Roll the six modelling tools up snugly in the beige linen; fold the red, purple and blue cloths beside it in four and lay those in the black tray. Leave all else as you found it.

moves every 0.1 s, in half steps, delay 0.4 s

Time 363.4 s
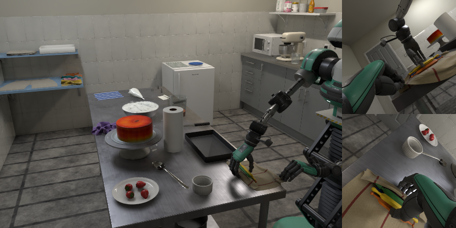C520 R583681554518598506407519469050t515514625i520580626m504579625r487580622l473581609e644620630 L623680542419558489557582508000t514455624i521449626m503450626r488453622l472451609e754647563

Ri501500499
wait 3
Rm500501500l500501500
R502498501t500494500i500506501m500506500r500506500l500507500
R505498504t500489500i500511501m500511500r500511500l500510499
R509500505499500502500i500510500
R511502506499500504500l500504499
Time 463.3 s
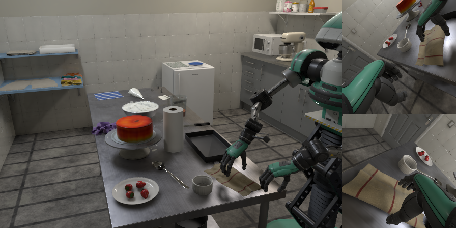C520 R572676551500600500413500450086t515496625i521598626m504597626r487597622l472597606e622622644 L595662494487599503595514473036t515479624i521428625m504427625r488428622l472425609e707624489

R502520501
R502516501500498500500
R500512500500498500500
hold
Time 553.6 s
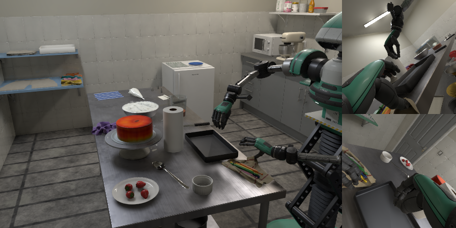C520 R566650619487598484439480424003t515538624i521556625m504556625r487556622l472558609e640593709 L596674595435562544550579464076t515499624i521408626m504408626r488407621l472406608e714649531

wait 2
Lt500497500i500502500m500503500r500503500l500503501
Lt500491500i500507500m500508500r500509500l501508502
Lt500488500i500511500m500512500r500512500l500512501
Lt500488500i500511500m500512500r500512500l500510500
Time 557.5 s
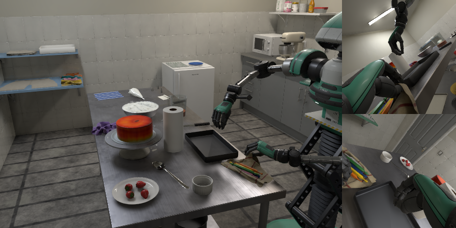C520 R566650619487598484439480424003t515538624i521556625m504556625r487556622l472558609e640593709 L597675590434562543551579466000t515460625i521446626m504447625r488447622l472448610e717650533

Lt502485495i499510497m501503498
hold
hold
hold
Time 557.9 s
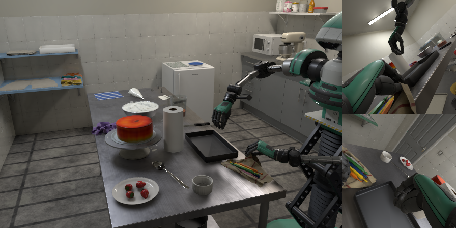C520 R566650619487598484439480424003t515538624i521556625m504556625r487556622l472558609e640593709 L597675590434562543551579466000t515460626i522447626m504450626r488452622l472450609e717650533

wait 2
L501498496497504503500
L502496494491510507500
L503496492483516511500e484492467
L503496491478520514500
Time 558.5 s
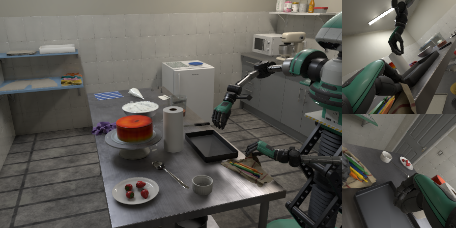C520 R566650619487598484439480424003t515538624i521556625m504556625r487556622l472558609e640593709 L597675590434562543551579466000t515460626i522448626m504450625r488453622l472451609e717650533

L501494490476522515500
L503494492476522515500
L503494491475522517500
L505494493475524517500
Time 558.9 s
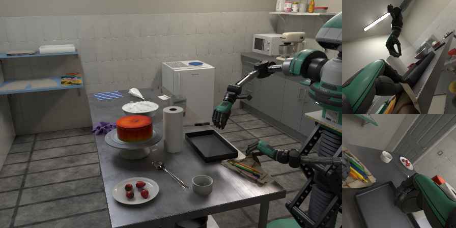C520 R566650619487598484439480424003t515538624i521556625m504556625r487556622l472558609e640592709 L597675589434562543542578453000t515460626i522448626m504450625r488453622l472451609e715648527

L503494492476524515500
L503494492478522515500
L503494491478522515500
L503496491476524515500
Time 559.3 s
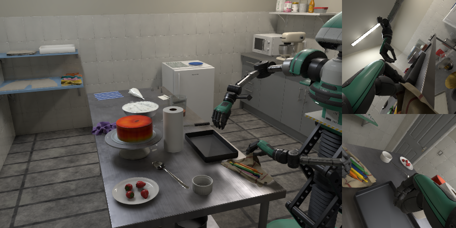C520 R566650619487598484439480424003t515538624i521556625m504556625r487556622l472558609e640593709 L598674587433561542523571434000t515460626i522448626m504450625r488453622l472451609e710646520

L501496492476524515500
L502496494476522515500
L501496496476522515500
L503498499476522515500e472482477
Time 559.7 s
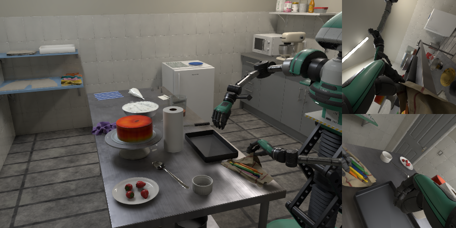C520 R566650619487598484439480424003t515538624i521556625m504556625r487556622l472558609e640593709 L599673585433561543504560420000t515460626i522448626m504450625r488453622l472451609e706643515

L502498501476524515500
L503498499476524515500
L501496498476522515500
L501496498476522515500
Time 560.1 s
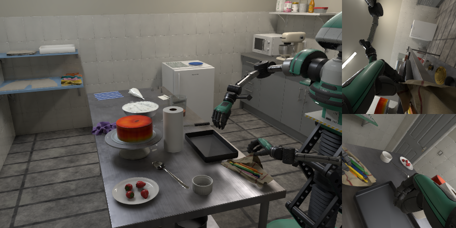C520 R566650619487598484439480424003t515538624i521556625m504556625r487556622l472558609e640593709 L599672585433561542484544412000t514460626i522448626m504450625r488453622l472451609e701640511

L502496501476522515500
L501498498478522515500
L503498499478524515500
L501496498476524515500t502485495
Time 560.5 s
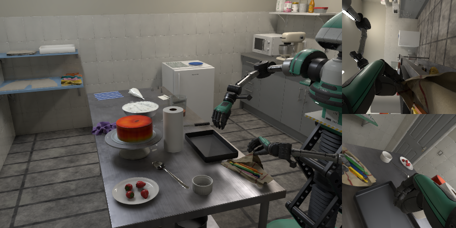C520 R566650619487598484439480424003t515538624i521556625m504556625r487556622l472558609e640593709 L599672585434561543465525410000t514459626i522448626m504450625r488453622l472451609e695637508

L500496500476522515500
L500496500476522515500
L502498501476522515500
L500498500476522515500
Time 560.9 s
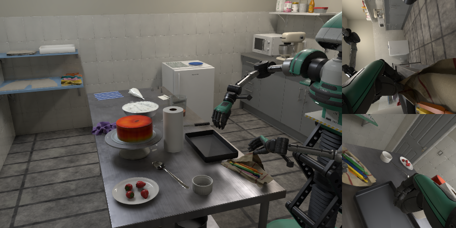C520 R566650619487598484439480424003t515538624i521556625m504556625r487556622l472558609e640593709 L599671584434561543449505414000t514459626i522448626m504450625r488453622l472451609e690634506

L502500501476522515500
L502500501476522515500
L502502501476522515500
L500500500476522515500
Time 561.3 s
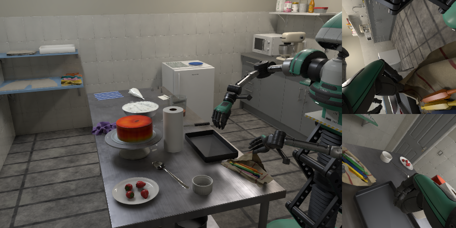C520 R566650619487598484439480424003t515538624i521556625m504556625r487556622l472558609e640593709 L599671584434561543437484424000t514459625i522448626m504450625r488453622l472451609e686630505

L500500500476522515500
L499500502476524515500
L501500503476524515500
L501500503476522515500
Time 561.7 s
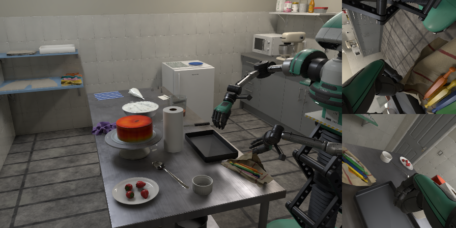C520 R566650619487598484439480424003t515538624i521556625m504556625r487556622l472558609e640593709 L600671584434561543428462442000t514459625i522448626m504450626r488453622l472451609e681627505

L501500503476522515500
L500500500475522517500
L502502501475522517500
L504502501476522515500
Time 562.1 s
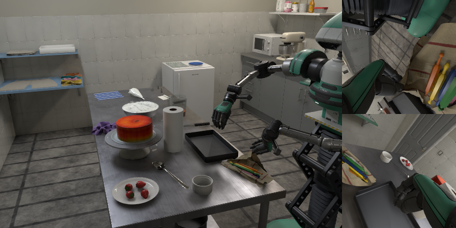C520 R566650619487598484439480424003t515538624i521556625m504556625r487556622l472558609e640593709 L600672585434562543425448460000t514459625i522448626m504450626r488453622l472451609e677624505

L502500501476522515500
L500500500478522515500
L501500503481518512500
L502500501487512508500
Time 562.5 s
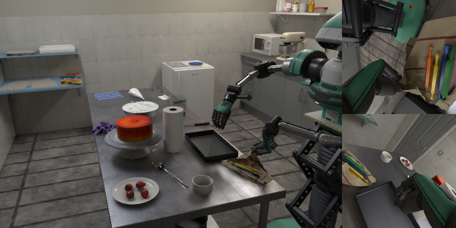C520 R566650619487598484439480424003t515538624i521556625m504556625r487556622l472558609e640593709 L600672585434561543427434483000t514459625i522448626m504450626r488453622l472451609e674622506

L500500500492506504500
hold
hold
hold
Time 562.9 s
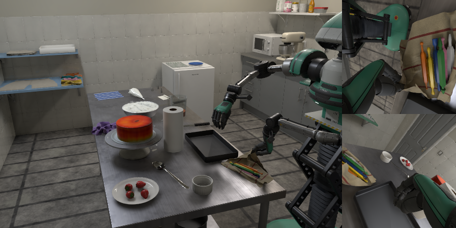C520 R566650619487598484439480424003t515538624i521556625m504556625r487556622l472558609e640593709 L600672585434561543433426502000t513459625i522448626m504450626r488453622l472451609e671620507

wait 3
Rt507502500i500508502m500502501
Rt531514495i502534502m499516505r499509503l499502500
Rt546531481i504562491m499557503r497534504l494515501
Rt541545466i504569477m500577489r496565493l488538495
Rt515549458i503551473m501571475r496573475l489553482
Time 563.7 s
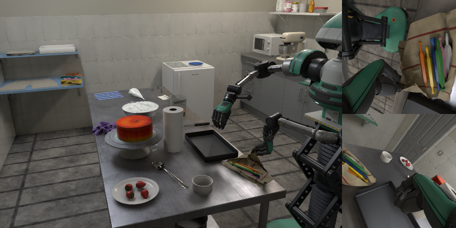C520 R566650619487598484439480424004t516538624i521558625m504556625r487556622l472558609e640593709 L600672585434562543433426503000t513459625i522448626m504450626r488453622l472451609e671619507

Rt494538466i502526480r499547477l493542480
Rt493518483i501510490m501514489r500519486l496522485
Rt493506496i500501499m501500500r500504497l498509492
Rt497495508i501492508m500464518r500488509l499501499
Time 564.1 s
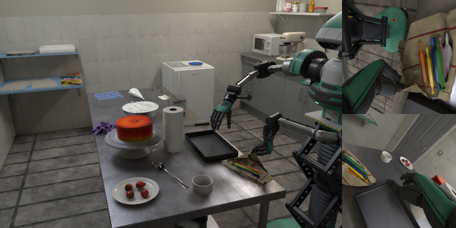C520 R566650619487598484439480424035t568583592i526633608m503633619r483620617l461596605e640593709 L600672585434562543433426503000t513459625i522448626m504450626r488453622l472451609e671619507

Rt491488514i502479517m500412507r503441518l504475514
Rt483482516i502474518m501400463r507404488l515431506
Rt479482511i502481512m502435439r506418447l519423469
Rt483489504i501491505r505460440l512450451
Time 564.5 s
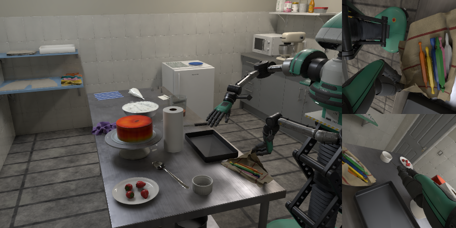C520 R566650619487598484439480424023t558601578i527639602m504638615r483637606l458619589e640593709 L600672585434562543433426503000t513459625i522448626m504450626r488453622l472451609e671619507

Rt492495500i500494503r501493469l506487463
Rt497497501m500500495r500500493l503501487
Rt501499500r500501496l501501496
Rt508487512
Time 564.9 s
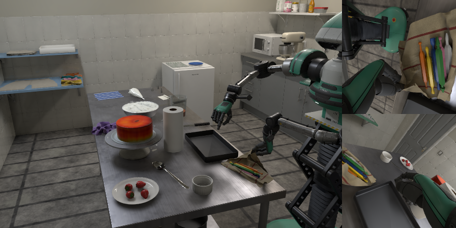C520 R566650619487598484439480424000t535581594i530614620m506540569r490537569l476536569e640593709 L600672585434562543433426503000t513459625i522448626m504450626r488453622l472451609e671619507

Rt499477521l500500499
Rt494478519
Rt490476516
Rt487469514
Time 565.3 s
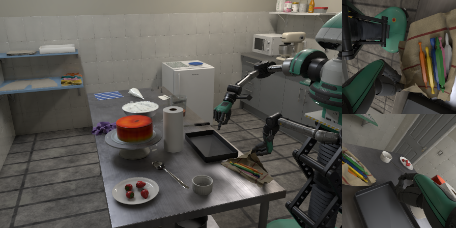C520 R566650619487598484439480424000t535577596i529610621m506540564r490538560l478538555e640593709 L600672585434562543433426503000t513459625i522448626m504450626r488453622l472451609e671619507

Rt489468511
Rt491466506
Rt494468501
Rt496472498
